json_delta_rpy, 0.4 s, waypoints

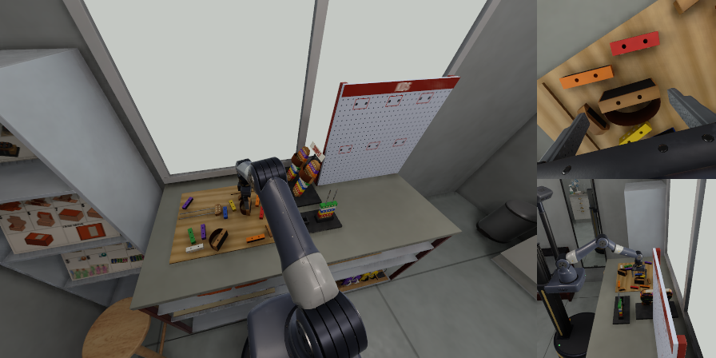R 675 114 95, 0 -1 -100, -98 22 0, 110. Base. Head -12 43. Camera 23 137 843, 72 -15 -68, -20 -98 0

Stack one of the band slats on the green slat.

{"arm": {"position": {"x": -4.7, "y": 3.1, "z": -48.4}, "rotation": {"roll": 0.5, "pitch": -0.1, "yaw": 0.0}}}
